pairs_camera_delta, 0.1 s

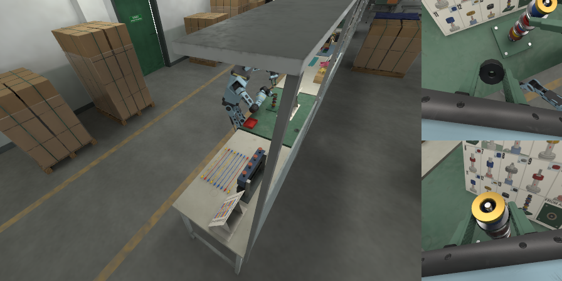R 858 -594 2337, 87 30 39, 9 69 -72, 56. L 879 -774 2430, 23 93 27, -93 29 -21, 38. Base. Camera 2272, -7 -72 -69

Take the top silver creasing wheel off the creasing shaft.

R: position x=+0 y=-10 z=-9 rotation rx=-0.1 ry=+0.1 rz=-0.2 grip=-9 | L: position x=+0 y=+0 z=+0 grip=-6 | base forward=+0 left=+0 turn_left=+0.0
